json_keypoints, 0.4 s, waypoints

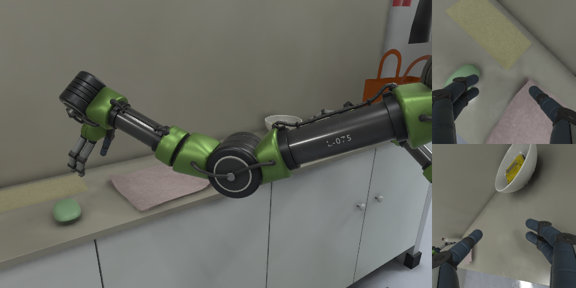R 638 -112 85, 74 52 -42, 0 -63 -77, 70, tips 0 -44 145, 12 43 147, -12 43 147. L 723 637 110, 40 19 -90, 61 -79 10, 81, tips 0 50 145, 12 -49 147, -12 -48 147. Camera -109 766 436, 80 -49 -35, -53 -85 -1
{"right": {"points": [548.7, -173.9, 136.3, 638.0, -83.3, 120.3, 637.9, -140.2, 50.6], "thumb": [0.0, -44.0, 145.1], "index": [11.5, 43.0, 146.7], "middle": [-11.5, 43.0, 146.7]}, "left": {"points": [675.0, 614.0, 217.9, 753.6, 596.9, 115.5, 692.1, 676.6, 104.9], "thumb": [0.0, 49.7, 145.3], "index": [11.5, -48.7, 146.8], "middle": [-11.5, -48.5, 146.5]}}

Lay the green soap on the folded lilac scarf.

{"right": {"points": [548.6, -173.7, 136.4, 637.9, -83.2, 120.4, 637.8, -140.0, 50.8], "thumb": [0.0, -43.8, 145.1], "index": [11.5, 43.5, 146.7], "middle": [-11.5, 42.8, 146.8]}, "left": {"points": [591.4, 689.0, 185.6, 670.3, 651.2, 89.0, 652.8, 751.3, 89.0], "thumb": [0.0, 50.0, 145.3], "index": [11.5, -49.0, 146.8], "middle": [-11.5, -48.8, 146.5]}}
